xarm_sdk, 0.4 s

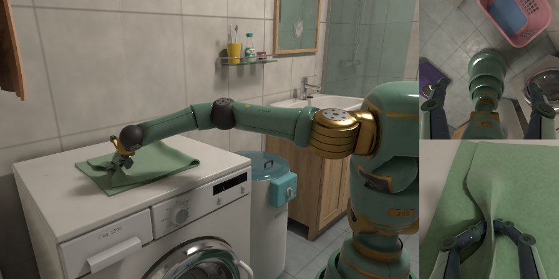R -75 -748 865, -45 -55 -70, -80 60 5, 2, tips 0 -6 94, 0 7 95. L 358 -3 956, 0 0 -100, 0 -100 0, 83, tips 0 50 96, 0 -49 97. Camera 711 -394 1204, -95 -8 -30, -7 100 -3
right.set_servo_cartesian([-74.8, -748.2, 864.6, 175.7, -45.1, -123.7])
right.set_gripper_position(20)
right.move_thumb(0.0, -6.1, 94.1)
right.move_index(0.0, 6.8, 94.9)
left.set_servo_cartesian([357.9, -3.2, 956.4, -179.9, 0.1, 0.0])
left.set_gripper_position(850)
left.move_thumb(0.0, 49.7, 96.4)
left.move_index(0.0, -49.3, 96.7)

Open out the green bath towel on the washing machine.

right.set_servo_cartesian([-60.0, -752.8, 863.4, 175.7, -44.6, -122.2])
right.set_gripper_position(0)
right.move_thumb(0.0, 16.4, 77.4)
right.move_index(0.0, -25.1, 67.1)
left.set_servo_cartesian([357.6, -3.2, 956.5, -179.9, 0.1, 0.0])
